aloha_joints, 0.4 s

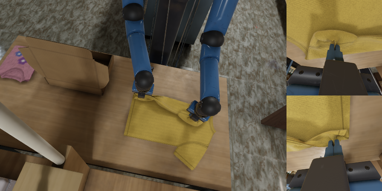R joints -29 24 60 6 -101 21, 450 14 35, -29 -4 -95, 14 -99 0, 5. L joints 10 19 71 0 -106 -27, 479 286 46, -29 -4 -96, -27 -95 12, 3. Torso joints 788. Base. Camera 955 99 901, -49 -7 -87, -32 94 10
[0.171, 0.327, 1.236, -0.009, -1.854, -0.466, 0.03, -0.503, 0.426, 1.047, 0.106, -1.755, 0.362, 0.05, 0.788, 0.000, 0.000, 0.000]

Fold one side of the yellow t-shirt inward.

[0.183, 0.214, 1.512, -0.004, -1.951, -0.395, 0.00, -0.503, 0.426, 1.046, 0.105, -1.755, 0.362, 0.07, 0.788, 0.000, 0.000, 0.000]
